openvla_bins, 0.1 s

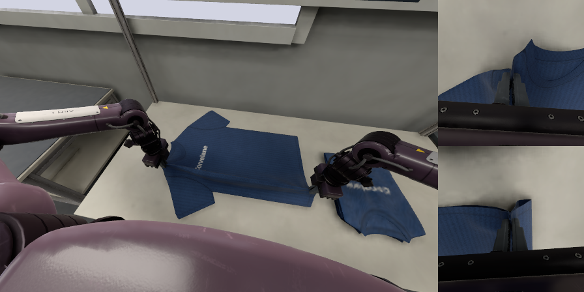R 370 174 578, 0 58 81, -18 80 -57, 4. L -243 80 646, 0 58 82, 19 -80 57, 4. Base. Head 11 54. Camera 653, 0 -59 -81

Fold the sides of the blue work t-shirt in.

128 126 128 128 128 128 3 128 126 128 128 128 128 0 128 128 128 128 128
